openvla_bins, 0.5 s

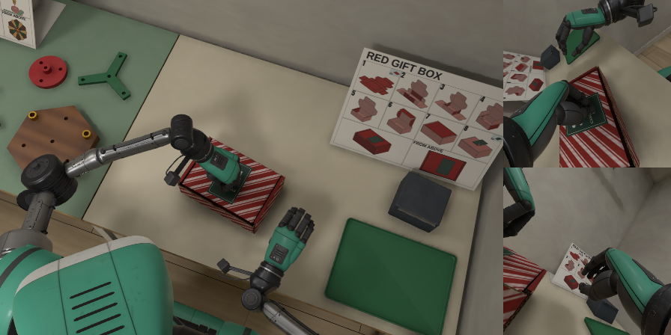R 104 120 1151, 42 -49 76, 26 -74 -62, 15, tips 15 31 124, 21 62 126, 4 62 125, -13 63 121, -27 65 110. L -76 45 1209, -7 38 92, -94 -34 7, 0, tips 14 -53 121, 22 -49 124, 4 -52 124, -13 -51 122, -28 -53 109. Base. Camera 1226, 2 -40 -92

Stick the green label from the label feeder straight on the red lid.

128 128 128 128 128 128 42 128 128 128 128 128 128 128 128 128 128 128 128 128 128 128 124 139 135 128 128 128 0 128 128 128 128 128 128 128 128 128 128 128 128 128 128 128 128 128 128
